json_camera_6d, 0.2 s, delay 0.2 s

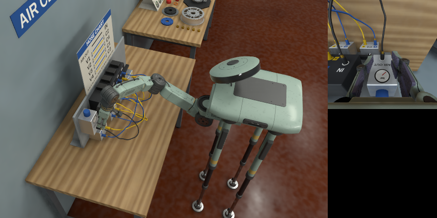R -329 70 1606, -29 56 77, -26 73 -63, 47. Base. Camera 1528, 4 -64 -76
{"arm": {"position": [-0.329, 0.070, 1.606], "rotation": [0.921, 0.384, 0.061, -0.262, 0.731, -0.630], "gripper": 0.047}, "base": [0.000, 0.000, 0.000]}

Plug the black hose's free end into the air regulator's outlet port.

{"arm": {"position": [-0.265, 0.041, 1.548], "rotation": [0.843, 0.491, 0.220, -0.262, 0.732, -0.629], "gripper": 0.070}, "base": [0.000, 0.000, 0.000]}
